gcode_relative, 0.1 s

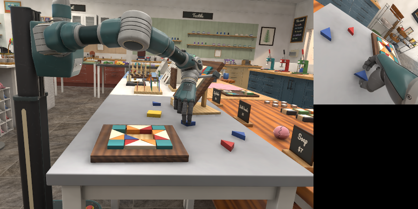R 578 -218 25, 0 0 -100, -34 -94 0, 36, tips 15 21 124, 24 72 125, 6 72 125, -10 40 66, -22 39 59. Base. Camera 387 -1028 261, 8 97 -22, 100 -7 5

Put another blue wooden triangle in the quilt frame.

G91 G1 X0.1 Y-0.1 Z-1.3 A0.0 B0.0 C0.0 S35.8
